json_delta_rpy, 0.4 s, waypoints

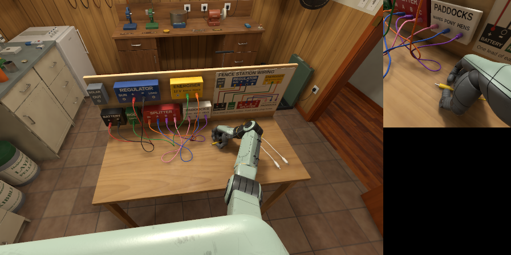R 247 654 4, -39 -10 -91, -24 97 0, 11, tips 22 35 128, 23 78 130, 8 52 89, -13 48 80. Base. Head 83 48. Camera 39 79 804, 8 66 -74, 99 -12 0

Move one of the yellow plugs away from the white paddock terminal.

{"arm": {"position": {"x": -0.5, "y": 0.2, "z": -9.0}, "rotation": {"roll": 0.4, "pitch": 0.0, "yaw": 0.2}, "thumb": {"thumb_x": 0.1, "thumb_y": -0.2, "thumb_z": 0.0}, "middle": {"middle_x": 0.0, "middle_y": 0.0, "middle_z": -0.4}, "ring": {"ring_x": 0.0, "ring_y": 0.3, "ring_z": -0.2}}}
